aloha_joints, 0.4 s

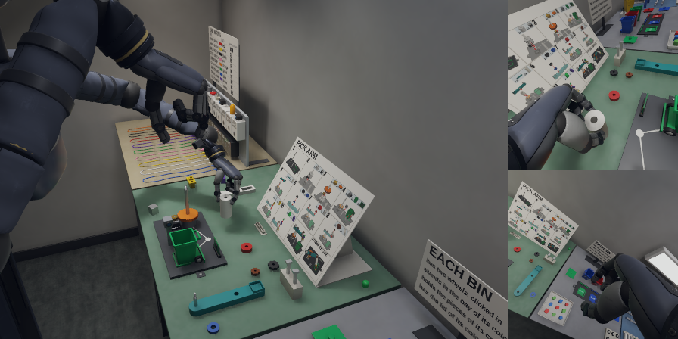R joints 93 70 -44 119 92 -103 37, 421 -301 557, 0 0 -100, 98 19 0, 23, tips 14 21 124, 15 74 125, 6 43 74, -10 40 66, -21 39 59. L joints 53 52 -77 85 99 -34 -9, 540 195 113, -20 -35 -92, -86 51 0, 18, tips 15 -23 124, 15 -69 125, 6 -44 67, -9 -40 59, -21 -39 54. Torso joints 822. Base. Camera 426 -872 788, 17 87 -47, 98 -18 1
[0.917, 0.915, -1.352, 1.488, 1.729, -0.598, -0.150, 0.19, 0.015, -0.023, 0.124, 0.015, -0.069, 0.125, 0.006, -0.044, 0.067, -0.009, -0.040, 0.059, -0.021, -0.039, 0.054, 1.626, 1.218, -0.769, 2.085, 1.609, -1.795, 0.649, 0.24, 0.014, 0.021, 0.124, 0.015, 0.074, 0.125, 0.006, 0.043, 0.074, -0.010, 0.040, 0.066, -0.021, 0.039, 0.059, 0.822, 0.000, 0.000, 0.000]

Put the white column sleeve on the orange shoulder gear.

[0.989, 1.127, -1.327, 1.806, 1.655, -0.676, 0.053, 0.03, 0.016, -0.040, 0.120, 0.018, -0.052, 0.121, 0.006, -0.045, 0.063, -0.010, -0.041, 0.057, -0.021, -0.040, 0.052, 1.627, 1.219, -0.769, 2.085, 1.609, -1.795, 0.649, 0.24, 0.015, 0.021, 0.124, 0.015, 0.073, 0.125, 0.006, 0.044, 0.073, -0.010, 0.040, 0.066, -0.021, 0.039, 0.059, 0.822, 0.000, 0.000, 0.000]
